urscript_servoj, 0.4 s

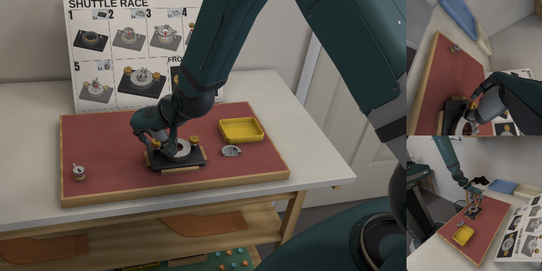R joints -6 47 115 -23 -31, 603 54 80, 17 -30 -94, 86 51 0, 15, tips 15 25 125, 16 66 125, 7 43 74. Torso joints 716. Base. Camera -46 398 689, 63 -47 -62, -53 -84 9
servoj([-0.1077, 0.8153, 2.0062, -0.4009, -0.5453])
rq_move(216)
set_thumb([0.015, 0.025, 0.125])
set_index([0.016, 0.066, 0.125])
set_middle([0.007, 0.043, 0.074])
set_torso([0.716])
set_base([0.000, 0.000, 0.0000])

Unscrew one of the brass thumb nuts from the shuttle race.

servoj([-0.1009, 0.8313, 1.9574, -0.3658, -0.5444])
rq_move(214)
set_thumb([0.015, 0.026, 0.124])
set_index([0.015, 0.068, 0.125])
set_base([0.000, 0.000, -0.0003])
